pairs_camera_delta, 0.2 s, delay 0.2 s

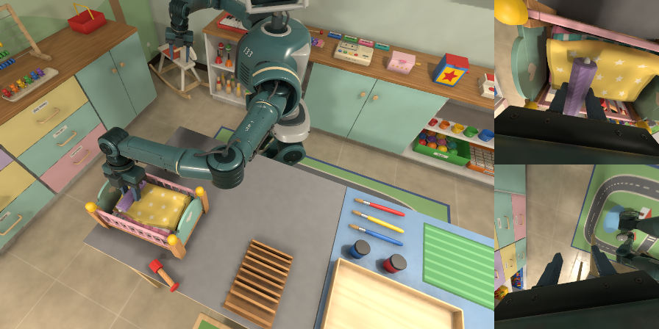R -304 -481 1136, -21 58 78, 97 4 23, 55. L -362 94 789, -11 73 67, 93 31 -19, 32. Base. Camera 846, 4 -59 -81

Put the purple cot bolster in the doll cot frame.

R: position x=+0 y=+0 z=+0 | L: position x=-9 y=+4 z=+13 rotation rx=+0.2 ry=-0.5 rz=+0.1 grip=-6 | base forward=+0 left=+0 turn_left=+0.0
